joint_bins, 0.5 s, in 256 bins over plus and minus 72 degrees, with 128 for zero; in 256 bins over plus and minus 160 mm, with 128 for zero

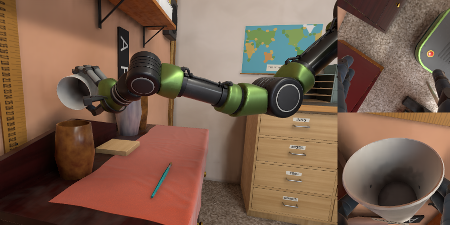R joints -27 42 62 -46 -69 43, 849 -14 1130, 95 -29 11, -5 22 97, 78, tips 0 -46 145, 12 49 147, -12 49 147. L joints 12 -9 85 16 -107 14, 345 231 653, 15 -8 -99, -87 -48 -9, 126, tips 0 75 145, 12 -74 147, -12 -74 147. Torso joints 639. Camera 474 492 1164, 23 -96 -16, -97 -24 3

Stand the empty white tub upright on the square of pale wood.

140 117 135 147 149 173 127 128 128 128 128 128 128 128 128 128 128 128 128 128 128 128 255 128 128 128 128 128 128 128 128 128 128
